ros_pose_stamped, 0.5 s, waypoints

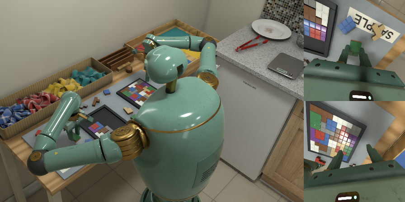R 499 -319 93, 0 0 -100, 61 -79 0, 72. L 433 237 71, 0 0 -100, -16 99 0, 31. Base. Camera -439 812 1215, 46 -59 -67, -73 -67 9
right_pose: {position: {x: 0.4986, y: -0.3193, z: 0.0930}, orientation: {x: 0.946, y: 0.323, z: -0.002, w: 0.001}}
right_gripper: {position: 0.0719}
left_pose: {position: {x: 0.4327, y: 0.2367, z: 0.0711}, orientation: {x: 0.082, y: -0.997, z: -0.001, w: 0.002}}
left_gripper: {position: 0.0308}
base: {forward: 0.0000, left: 0.0000, turn_left: 0.000}

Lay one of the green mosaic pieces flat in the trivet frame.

right_pose: {position: {x: 0.4986, y: -0.3196, z: 0.0929}, orientation: {x: 0.946, y: 0.323, z: -0.001, w: 0.000}}
left_pose: {position: {x: 0.4786, y: 0.1452, z: 0.0681}, orientation: {x: 0.012, y: -1.000, z: 0.001, w: -0.001}}
left_gripper: {position: 0.0280}
base: {forward: 0.0002, left: 0.0001, turn_left: 0.000}
